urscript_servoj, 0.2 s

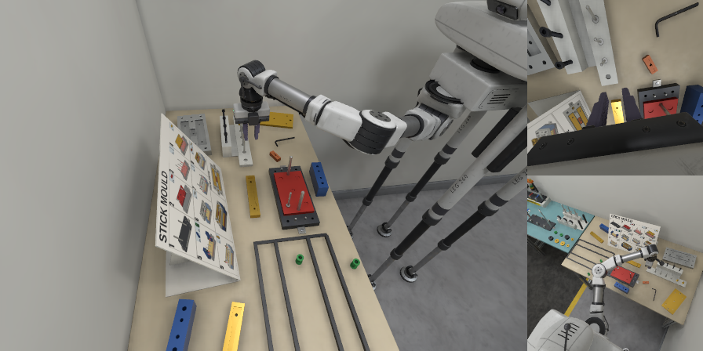R joints -30 104 89 80 76 94 38, 815 -107 991, -1 0 -100, -100 -3 1, 25. Torso joints 613. Base. Camera 924 589 1564, -15 -65 -74, -98 17 5
servoj([-0.5289, 1.8238, 1.5559, 1.3893, 1.3199, 1.6335, 0.6670])
rq_move(196)
set_torso([0.613])
set_base([0.000, 0.000, 0.0000])

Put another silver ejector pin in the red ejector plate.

servoj([-0.4256, 1.8049, 1.5813, 1.3048, 1.3454, 1.6203, 0.6873])
set_base([0.000, 0.000, -0.0002])
